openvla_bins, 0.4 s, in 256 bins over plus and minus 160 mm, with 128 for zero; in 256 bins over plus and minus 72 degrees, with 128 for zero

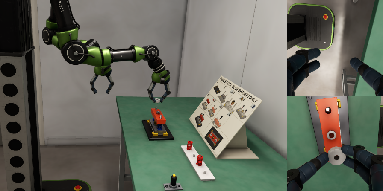R 71 18 1301, -11 95 29, -99 -7 -16, 20, tips 0 -18 145, 12 18 146, -12 19 147. L -229 -27 1419, -11 95 29, 98 6 18, 49, tips 0 34 145, 12 -33 147, -12 -33 147. Base. Camera 1366, 7 -95 -30

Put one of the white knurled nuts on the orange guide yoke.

126 131 141 128 125 127 9 128 128 128 128 128 128 128 128 128 128 128 128 128 128 128 100 128 128 128 128 128 128 128 128 128 128 128 128
